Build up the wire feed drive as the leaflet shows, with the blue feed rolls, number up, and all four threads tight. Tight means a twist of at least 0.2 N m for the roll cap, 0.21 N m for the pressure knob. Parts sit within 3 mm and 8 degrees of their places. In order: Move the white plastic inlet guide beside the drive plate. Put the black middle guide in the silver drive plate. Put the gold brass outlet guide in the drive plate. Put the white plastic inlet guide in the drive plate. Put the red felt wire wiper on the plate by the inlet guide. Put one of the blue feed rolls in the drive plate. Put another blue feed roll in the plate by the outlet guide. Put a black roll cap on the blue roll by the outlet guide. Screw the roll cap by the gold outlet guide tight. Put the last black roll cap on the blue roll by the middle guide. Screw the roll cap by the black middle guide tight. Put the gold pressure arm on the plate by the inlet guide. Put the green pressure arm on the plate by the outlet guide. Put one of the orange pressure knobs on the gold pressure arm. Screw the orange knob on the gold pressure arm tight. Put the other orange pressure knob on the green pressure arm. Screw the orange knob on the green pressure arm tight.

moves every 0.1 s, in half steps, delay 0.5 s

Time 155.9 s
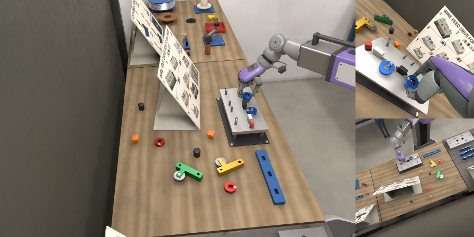C542 R564685491504600499400504492014t515524622i515573623m507532570r492529564l483531556e605632478

R501504498
R499504497
R499502497
R498502499
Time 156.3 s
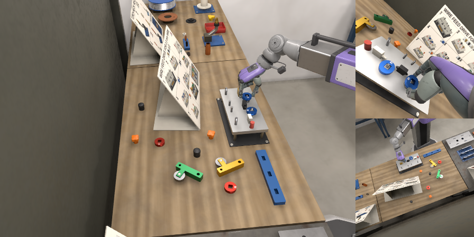C542 R564686491504600499400504492014t515524622i515573623m507532570r492529564l483531556e605633478

R500504500t502515495
R500504500
R500504500
R498502499
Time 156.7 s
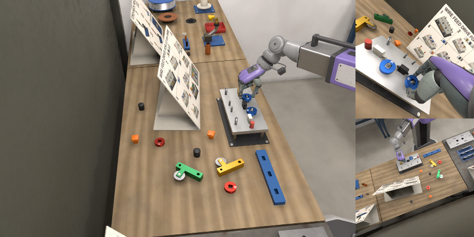C542 R564687491504600499400504492014t515524622i515573623m507532570r492529564l483531556e605634478

R499502497
R499502497
hold
R498502499
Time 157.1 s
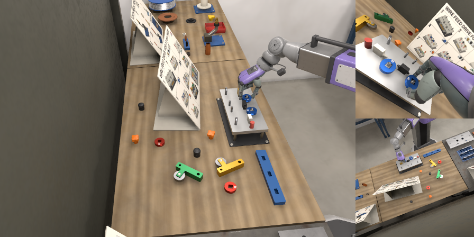C542 R564688491504600499400504492013t515524622i515573623m507532570r492529564l483531556e605634478

hold
R500498500
R501498498
hold
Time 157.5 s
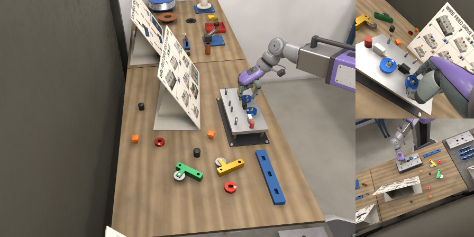C542 R564689491504600499400504492014t515524622i515573623m507532570r492529564l483531556e605635478

hold
hold
hold
Rt502513497i501489499
